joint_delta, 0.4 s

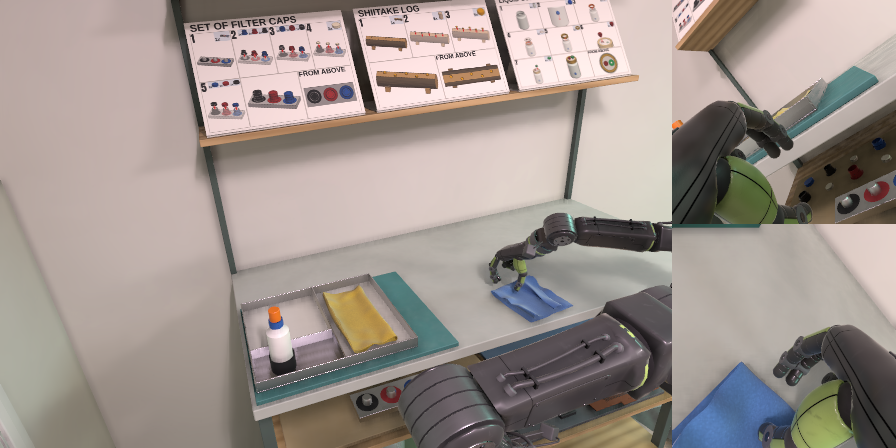R joints 66 17 -73 84 39 -68 46, 576 16 31, 4 2 -100, 93 36 5, 43, tips 15 18 125, 24 76 126, 6 76 125, -10 41 66, -22 39 60. L joints 8 93 -85 129 -73 -76 141, 311 381 1, 70 5 -71, -71 -5 -70, 52, tips 15 -13 124, 23 -80 125, 6 -81 125, -10 -40 66, -21 -39 60. Torso joints 406. Base. Camera -248 731 699, 88 -26 -41, -32 -94 -9

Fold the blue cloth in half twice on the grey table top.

R497508501511496509497501t500500500i500499500m500500500r500500500l500500499 L500500500500500500500501t500500500i500499500m500500500r500500500l499501500 B500500500
